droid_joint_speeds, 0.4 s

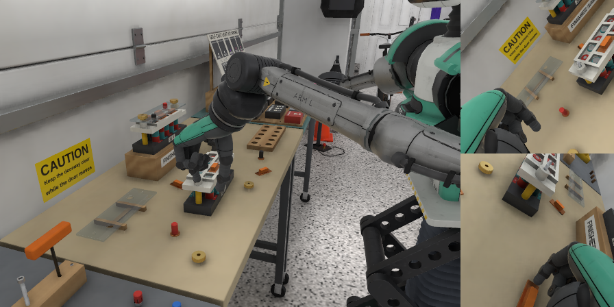R joints 63 36 -42 55 88 -83 -73, 596 -255 869, 0 0 -100, 20 98 0, 22, tips 15 21 124, 15 73 125, 6 44 74, -10 41 66, -21 39 60. L joints 92 82 -78 125 81 -62 22, 459 252 1022, 0 0 -100, -92 40 0, 23, tips 15 -20 125, 15 -73 125, 6 -43 74, -10 -40 66, -22 -39 59. Torso joints 258. Base. Camera 278 766 1298, 24 -89 -38, -96 -27 0

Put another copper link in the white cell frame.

[0.00, 0.00, 0.00, 0.00, 0.00, 0.00, -0.01, 0.84, 0.001, 0.014, 0.000, 0.000, -0.010, 0.000, 0.000, 0.000, 0.000, 0.000, 0.000, 0.000, 0.000, 0.000, 0.000, 0.00, 0.00, 0.00, 0.00, 0.00, 0.00, 0.00, 0.76, 0.000, 0.000, 0.000, 0.000, 0.000, 0.000, 0.000, 0.000, 0.000, 0.000, 0.000, 0.000, 0.000, 0.000, 0.000, 0.000, 0.000, 0.000, 0.000]
